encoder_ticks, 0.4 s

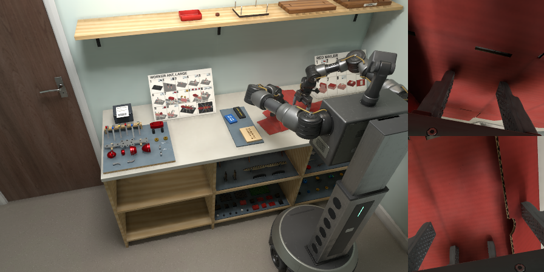R joints 101 2 -123 79 -58 13 68, 580 -60 858, 7 1 -100, -98 -19 -7, 110. L joints 83 20 -109 81 -33 7 74, 591 20 818, 11 -58 -81, 98 18 0, 55. Torso joints 705. Base. Camera -801 983 2037, 72 -20 -66, -27 -96 0
3192,2066,646,2945,1390,2195,2824,110,2993,2271,810,2975,1668,2133,2887,55,705,0,0,2048

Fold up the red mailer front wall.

3212,2098,670,3033,1380,2158,2868,110,2979,2257,798,2951,1667,2135,2876,55,704,0,0,2048
